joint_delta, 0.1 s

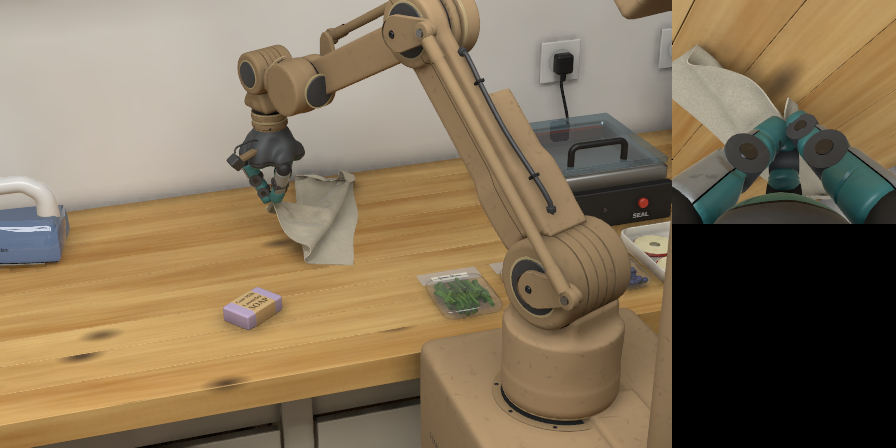R joints 67 43 118 0 90 10, 285 -594 98, 0 0 -100, 23 -97 0, 0, tips 0 -7 118, 11 6 121, -8 5 119. Torso joints 52. Camera 590 1119 885, -21 -87 -44, -97 25 -4

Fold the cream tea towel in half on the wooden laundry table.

R509472469499500491511t500521481i474485473m523487476
